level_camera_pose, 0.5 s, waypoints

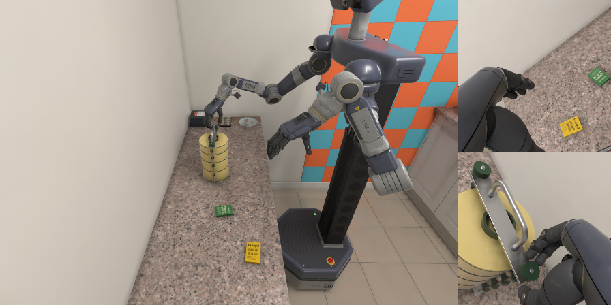R -94 616 1100, 0 100 0, -82 0 -57, 34, tips 15 22 124, 24 71 126, 6 72 125, -10 41 65, -22 39 59. L 173 437 606, 0 100 0, 100 0 -3, 96, tips 15 12 123, 21 -106 124, 4 -106 125, -13 -107 122, -28 -104 102. Base. Camera 872, -2 58 81, 100 3 0
R477654525500600500418500443034t500500500i500500500m500500500r500500500l500500500 L543609402500600500600500497096t500500500i500500500m500500500r500500500l500500500 B500500500

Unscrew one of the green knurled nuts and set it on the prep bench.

R477654525500600500401500514035t500499500l501500501 L543609401
